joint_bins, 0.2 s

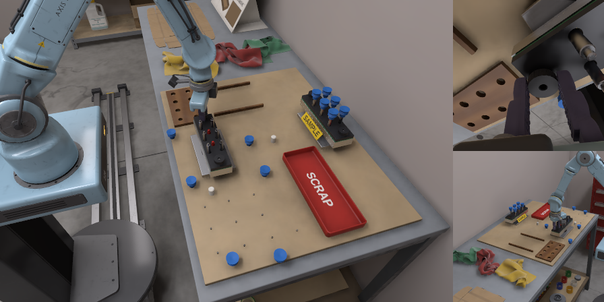R joints -17 39 -5 119 2 26 22, 491 102 97, 1 0 -100, -40 -92 0, 27. Torso joints 530. Base. Camera 368 -617 683, 18 66 -73, 96 -27 -2

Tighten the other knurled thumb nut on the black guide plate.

121 130 117 125 142 133 153 61 128 128 128 128
